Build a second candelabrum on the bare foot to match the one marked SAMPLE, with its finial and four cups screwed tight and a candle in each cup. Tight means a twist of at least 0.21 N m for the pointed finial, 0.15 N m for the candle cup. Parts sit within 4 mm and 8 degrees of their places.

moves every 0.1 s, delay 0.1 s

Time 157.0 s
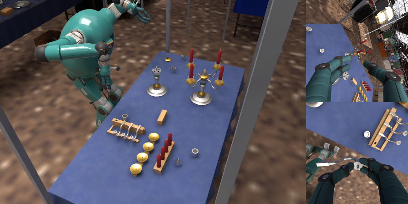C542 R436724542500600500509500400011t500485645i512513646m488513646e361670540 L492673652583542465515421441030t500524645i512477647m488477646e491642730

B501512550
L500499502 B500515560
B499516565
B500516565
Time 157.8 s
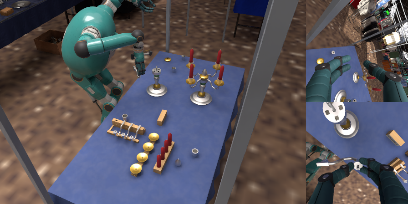C542 R481724576499600499541499409011t500485645i512513646m488513646e409670550 L499673698590542493533421449030t500524645i512477647m488477646e473642771

hold
hold
hold
hold
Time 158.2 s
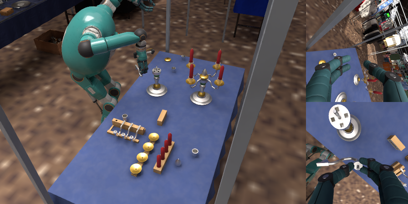C542 R482724578500600499542500409011t500485645i512513646m488513646e413670551 L498673700591542495534421449030t500524645i512477647m488477646e470642774

hold
hold
hold
R500500500500504500500t500523488
R500499501500508500500
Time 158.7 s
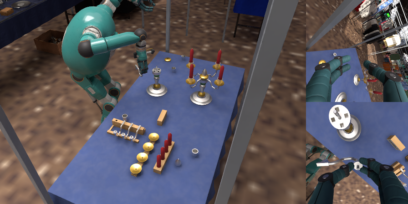C542 R483724578500600499542499409011t500485645i512513646m488513646e413670551 L498673701590542495534421449030t500524645i512477647m488477646e470642774

R500498502500512500500
R499498502500516500500
R499499502500518500500
R499499502500519500500
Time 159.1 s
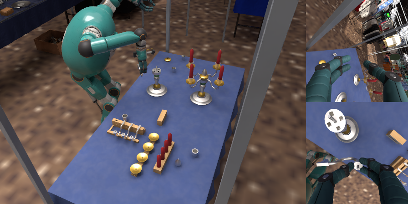C542 R482724579500600499526499403011t500485645i512513646m488513646e413670551 L498673701591542495534421449030t500524645i512477647m488477646e470642774

R500498503500520500500
R500498503500520500500
R500498503500519500500
R499498502501519500500
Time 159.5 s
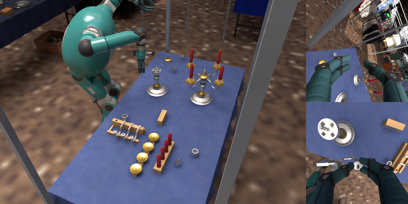C542 R482723580499600499496499400011t500485645i512513646m488513646e414669552 L498673701590542495534421449030t500524645i512477647m488477646e470642774

R499498502501519500500
R499498502500519501500
R500498502500519501500
R500498502500519500500
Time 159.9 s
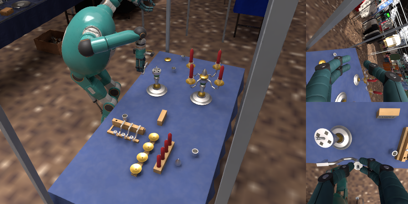C542 R482723581499600500468499405011t500485645i512513646m488513646e414669552 L498673701591542495534421449030t500524645i512477647m488477646e470642774

R500498502500519500500
R499498502500519500500
R499498502500519500500
R499499502500517500500
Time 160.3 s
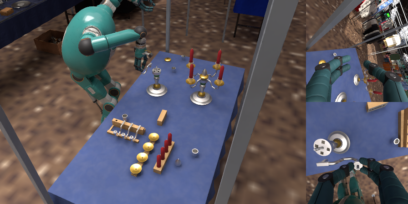C542 R482722581498600500442499418011t500485645i512513646m488513646e414668552 L498673701590542495534421449030t500524645i512477647m488477646e470642774

R499499501500515500500
R500499501500513500500
R500499501500510500500
R500499501500508500500
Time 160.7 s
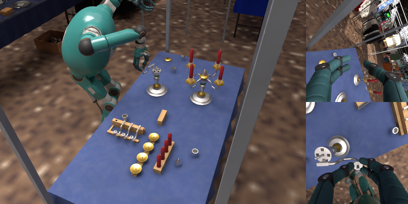C542 R482721582498600500425499434011t500485645i512513646m488513646e414668552 L498673701590542495534421449030t500524645i512477647m488477646e470642774

R500499501500505500500
R500500500500503500500
hold
hold
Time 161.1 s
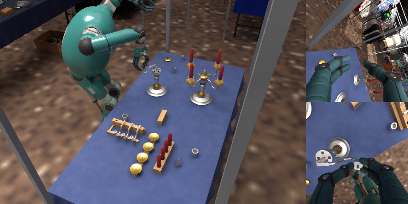C542 R482721582498600500419499441011t500485645i512513646m488513646e414668552 L498673701590542495534421449030t500524645i512477647m488477646e470642774

R500499500
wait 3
R501506500
R502511500499499500500
R502510500
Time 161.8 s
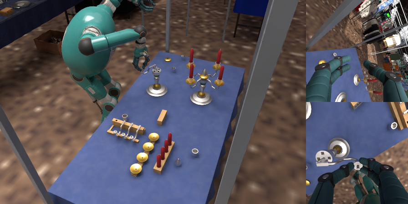C542 R482722582498600500419499441011t500485645i512513646m488513646e414668552 L498673701591542495534421449030t500524645i512477647m488477646e470642774

R501506501
hold
R500501500
hold
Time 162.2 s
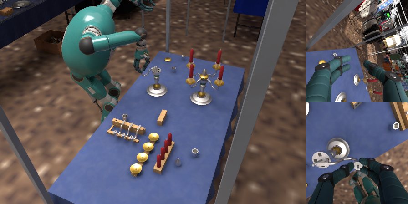C542 R482725582498600499420498441011t500485645i512513646m488513646e415667553 L498673701590542495534421449030t500524645i512477647m488477646e470642774

hold
hold
R500500500500499500500
R500501500
R500502500
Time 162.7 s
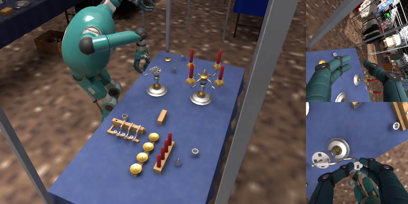C542 R482726582498600499420498440011t500485645i512513646m488513646e415667553 L498673701590542495534421449030t500524645i512477647m488477646e470642774

R500503500499499500500
R500503500
R500503500500500500500
R500504500
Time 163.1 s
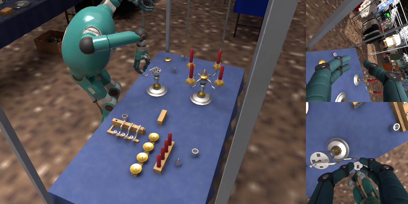C542 R482727582498600498421497439011t500485645i512513646m488513646e415667553 L498673701590542495534421449030t500524645i512477647m488477646e470642774

R499504500
R499503500
R500502500
hold
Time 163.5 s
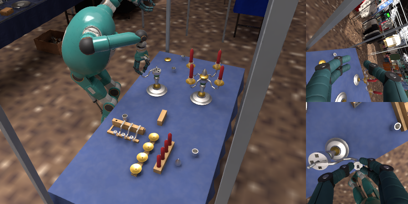C542 R482728582498600498421497439011t500485645i512513646m488513646e415667553 L498673701590542495534421449030t500524645i512477647m488477646e470642774

hold
hold
R500501501
R500504501
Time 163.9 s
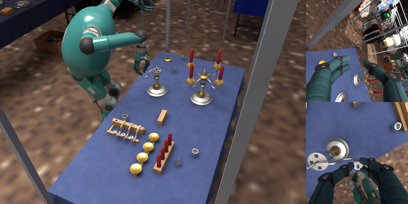C542 R482729582498600498420497439011t500485645i512513646m488513646e415667553 L498673701590542495534421449030t500524645i512477647m488477646e470642774

R500506500500500501500
R500506500
R501504500
R501503500t500518491i500487495m500487495
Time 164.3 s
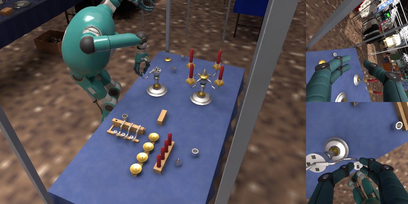C542 R482731582497600498420496440011t500486644i512513646m488513646e416666553 L498673701590542495534421449030t500524645i512477647m488477646e470642774

Rt500506498i500495499m500495499
R500501501t500499500i500501500m500501500
Rt500497500i500502499m500501499
Rt500496500i500502499m500502499
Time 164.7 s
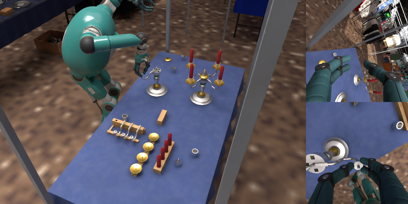C542 R482732583497600498420497439014t500485645i512516647m488516647e416666554 L498673701591542495534421449030t500524645i512477647m488477646e470642774

Rt500495500i500503499m500503499
Rt500491501i500510500m500510500
Ri500511500m500511500
Rt500494500i500508500
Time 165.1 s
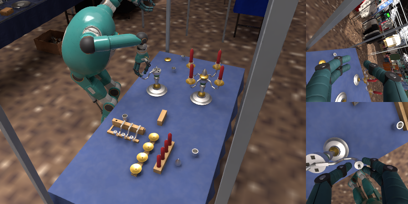C542 R482732583497600499420497439027t500478645i512522646m488522646e416666554 L498673701590542495534421449030t500524645i512477647m488477646e470642774

Rt500497500i500503500m500503500
hold
Ri500499500m500499500
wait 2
R500494500
R500487499
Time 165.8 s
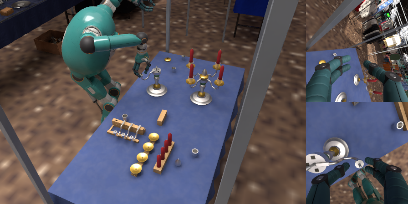C542 R482732583497600498420497439036t500474645i512526646m488527646e416666554 L498673701590542495534421449030t500524645i512477647m488477646e470642774

R501481499
R501478497500499500500t500496500i500503500m500502500
R501482488500496500500
R502488477500492500500
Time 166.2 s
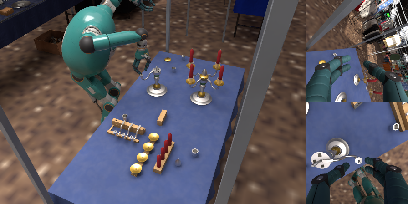C542 R483725582497600498421497439037t500473645i512527646m488527646e415666554 L498673701591542495534421449030t500524645i512477647m488477646e470642774

R504499463500488500500
R505509454500484500500
R504521457500483500500
R502530467500483500500
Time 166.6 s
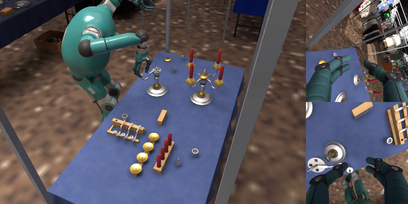C542 R484723567498600499432497426042t500470645i512529646m488528646e413671551 L498673701591542495534421449030t500524645i512477647m488477646e470642774

R501536480500484500500
R501536492500486499500
R500527498500490499500
R500516499500494499500
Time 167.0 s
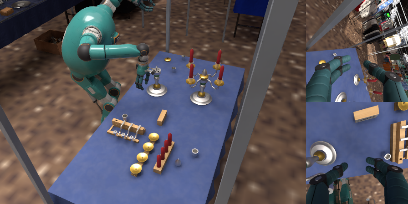C542 R485738558498600499452498413042t500470645i512529646m488528646e412675550 L498673701590542495534421449030t500524645i512477647m488477646e470642774

R500507500
hold
hold
R500500500
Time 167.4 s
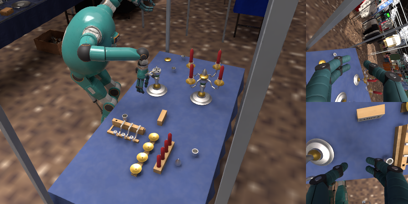C542 R485742558499600499456498410042t500470645i512529646m488528646e412675550 L498673701591542495534421449030t500524645i512477647m488477646e470642774

Re501495502 L500499500
R500494500e499489502 L499493500500500499500e507504498
R500484501500500499500e499474504 L497483500e511504496
R500475501e499454510 L497476500500500499500e509498496
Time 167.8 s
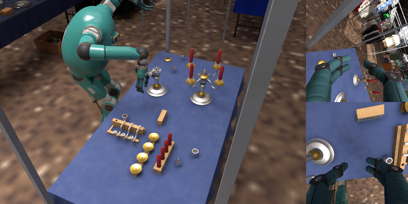C542 R485740558499600499456499410042t500470645i512529646m488528646e412673550 L498671701591541495533421449030t500524645i512477647m488477646e471642774

R499469500500500499500e501436518 L497470501e503492497
R498471499500500499500e504434522 L498472501500500499500e499490499
R499474499e506442524 L499476500e495489501
R499481500e508455521 L500480500e493491502
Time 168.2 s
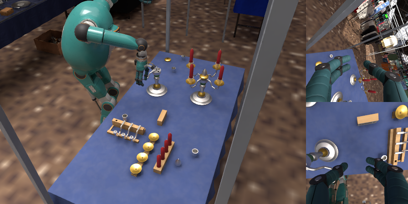C542 R485727558501600499456500410042t500470645i512529646m488528646e412650556 L496658701592540495532420449030t500524645i512477647m488477646e473640773

R500483500e509463520 L501484500e492494503
R501489500500500501500e512469521 L503489499500500501500e489497504
R500500501500500502500e515482519 L506500500500500502500e493505504
R500506501500500502500 L506506500500500502500e499509502
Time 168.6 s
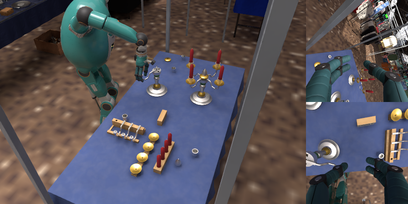C542 R485720557500600499456499410042t500470645i512529646m488528646e416632566 L497651701591541495533420449030t500524645i512477647m488477646e469636774

Le504509500
hold
hold
hold
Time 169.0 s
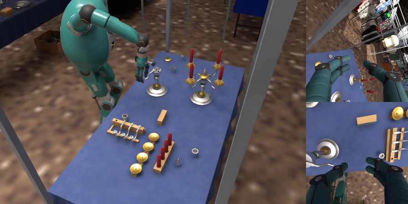C542 R485722558499600499456498410042t500470645i512529646m488528646e419631569 L499653701590542495534421449030t500524645i512477647m488477646e469639774

B501498498
B504495494
B508489489
B513484483
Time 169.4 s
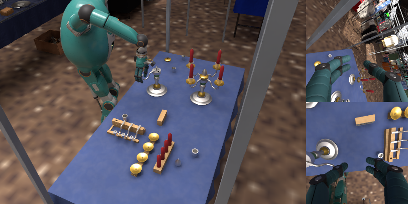C542 R484722555499600499455498411042t500470645i512529646m488528646e419631568 L499653699590542494533421449030t500524645i512477647m488477646e470639773

B517479478
R501501498 B520474473
B522470469
B524467466
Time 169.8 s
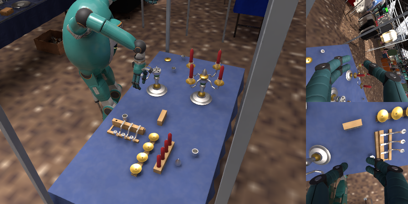C542 R481722538499600499449498414042t500470645i512529646m488528646e417631557 L507653680590542487530421447030t500524645i512477647m488477646e482639758

B526465464
B528464462
B528463462
B527463462
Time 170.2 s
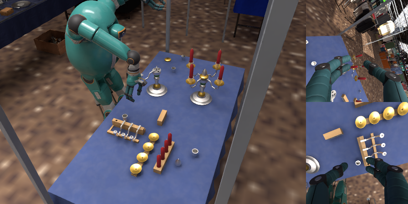C542 R474722512499600499440498420042t500470645i512529646m488528646e413631539 L515653650588542478524421444030t500524645i512477647m488477646e499639732

B527464462
B526466464
B524468467
B521471470
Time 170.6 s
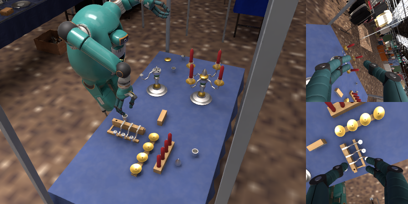C542 R465722488499600499431498427042t500470645i512529646m488528646e406631520 L521653620585542468517421441030t500524645i512477647m488477646e513639703

B518476474
B515480479
B512485484
B508491490
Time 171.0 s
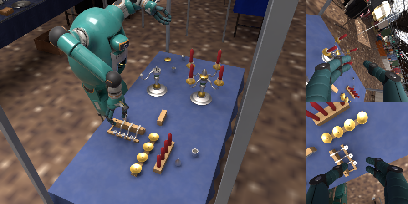C542 R457722473498600499426499432042t500470645i512529646m488528646e400631508 L522653601582542462513421440030t500524645i512477647m488477646e522639681

B504496495
hold
hold
hold
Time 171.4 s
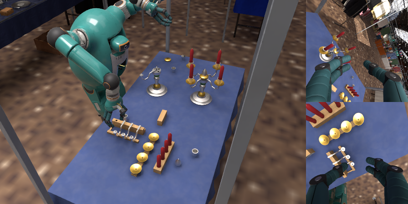C542 R455722470498600499425498434042t500470645i512529646m488528646e398631505 L522653597582542461512421440030t500524645i512477647m488477646e524639676

hold
hold
hold
hold
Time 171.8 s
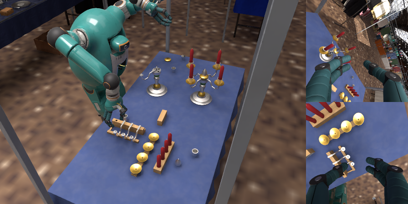C542 R455722469498600499425498434042t500470645i512529646m488528646e398631505 L522653597582542461512421440030t500524645i512477647m488477646e523639676

R495498511500497500500e487499499
R490498523500495500500e473502496
R486499534500493499500e466502496
R485500538500491499500
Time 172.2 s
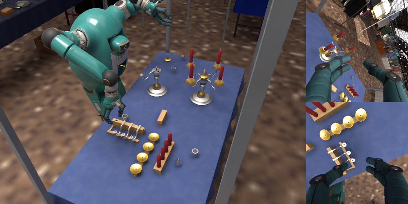C542 R452722476498600499429498430042t500470645i512529646m488528646e393631504 L522653597582542460512421440030t500524645i512477647m488477646e524639676

R489500530500493500500
R493501518501496500500
hold
R499500502
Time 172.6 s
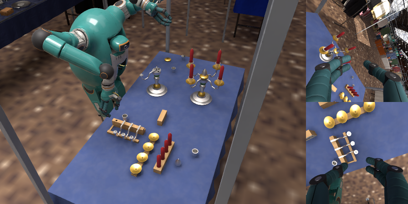C542 R448722487500600499435499424042t500470645i512529646m488528646e382632504 L522653597582542460512421440030t500524645i512477647m488477646e523639676

hold
hold
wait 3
R500501499
hold
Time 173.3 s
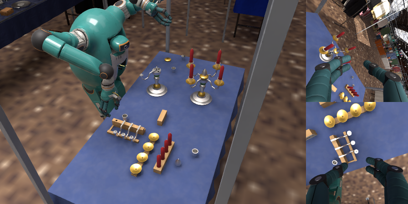C542 R448722487499600500435499424042t500470645i512529646m488528646e382632504 L522653597582542461512421440030t500524645i512477647m488477646e523639676

hold
hold
B501498501
B505492504
B509483507
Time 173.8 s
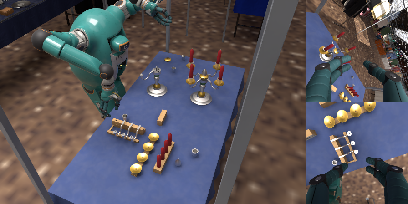C542 R448722487500600499435499424042t500470645i512529646m488528646e382632503 L522653597582542461512421440030t500524645i512477647m488477646e523639676

B513476510
L500501495 B516472511
B516472511
R500499501 B513476510
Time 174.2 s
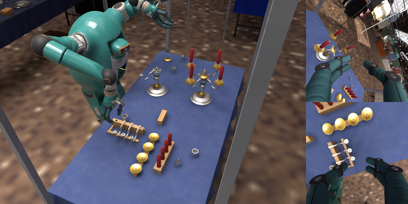C542 R453722475500600500438499422042t500470645i512529646m488528646e386632492 L524653587583542463514421440030t500524645i512477647m488477646e523639668

B509484508
B504493504
hold
hold
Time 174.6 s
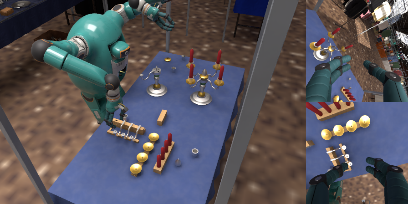C542 R456722469499600500439499421042t500470645i512529646m488528646e389633482 L525653582584542465515421441030t500524645i512477647m488477646e522639661

hold
hold
hold
hold
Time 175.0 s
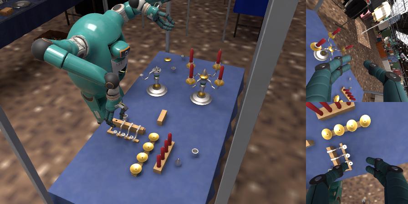C542 R456722470500600500439499421042t500470645i512529646m488528646e389633483 L525653583584542465515421441030t500524645i512477647m488477646e522639662

hold
R498489504500499500500
R496478508500497500500
R493471515500496499500
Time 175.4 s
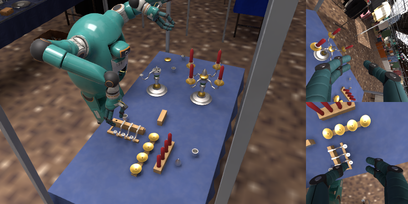C542 R455719471500600499440499420042t500470645i512529646m488528646e388633483 L525653583584542465515421441030t500524645i512477647m488477646e522639662

R490472522500495500500
R489487526500494500500
R489507526500494501500
R492529521501494501500
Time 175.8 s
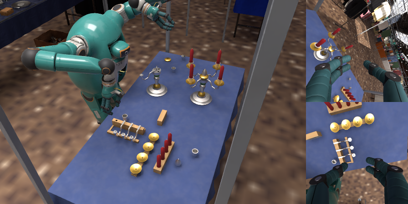C542 R451711480501600499447500415042t500470645i512529646m488528646e377641480 L525653583584542465515421441030t500524645i512477647m488477646e522639662

R494543515501494500500
R495550510500494500500
R497549506500495500500
R498543504500496500500
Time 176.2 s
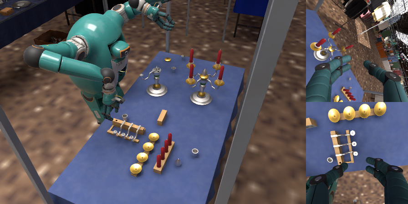C542 R448729486500600499455499411042t500470645i512529646m488529646e380639480 L525653583584542465515421441030t500524645i512477647m488477646e522639662

R498536503501496499500
R498528503501497499500
R499521502500498499500
R501513502500498499500
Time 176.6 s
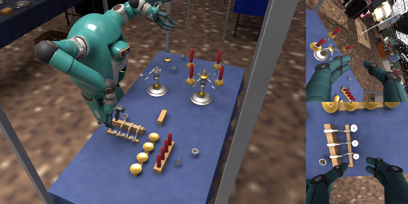C542 R448744488500600500459500409042t500470645i512529646m488529646e392634482 L525653583584542465515421441030t500524645i512477647m488477646e522639662

R501507501
R500504500
hold
hold
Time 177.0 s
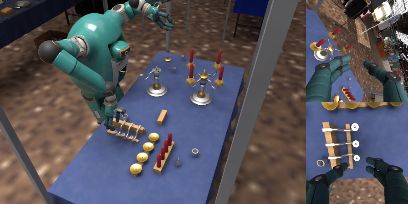C542 R448747488501600500460501408042t500470645i512529646m488529646e396634482 L525653583584542465515421441030t500524645i512477647m488477646e522639662

hold
R499506501
R499512502
R499519503499500501500
R500522503
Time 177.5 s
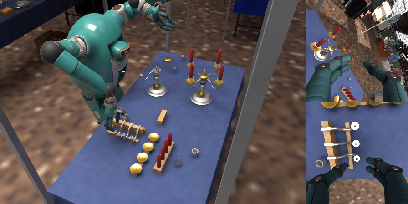C542 R448750489501600500460501408042t500470645i512529646m488529646e399635482 L525653583584542465515421441030t500524645i512477647m488477646e522639662

R500521502
R500518500
R500514500
R500511499
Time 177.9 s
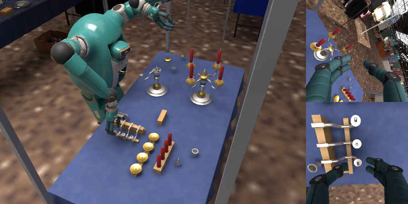C542 R447759489500600499460499408042t500470645i512529646m488529646e409637482 L525653583584542465515421441030t500524645i512477647m488477646e522639662

R499508499
R499505500
hold
hold
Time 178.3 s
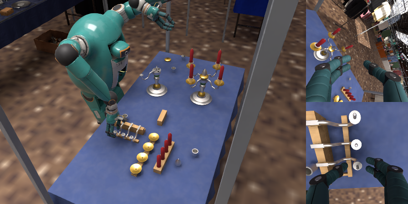C542 R447762489500600499460499408042t500470645i512529646m488529646e412638482 L525653583584542465515421441030t500524645i512477647m488477646e522639662

Rt500504500i500496500m500496500
hold
Rt500504500i500496500m500496500
Rt500504500i500496500m500496500
Rt500504500i500496500m500496500
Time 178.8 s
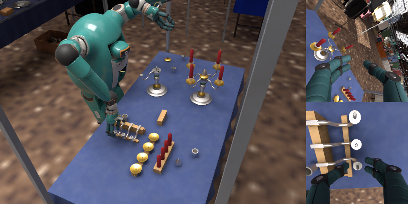C542 R447762489500600499460499408035t500473645i512526646m488525646e412638482 L525653583584542465515421441030t500524645i512477647m488477646e522639662

Rt500504500i500496500m500496500
Rt500504500i500496500m500496500
Rt500504500i500496500m500496500
Rt500504500i500496500m500496500
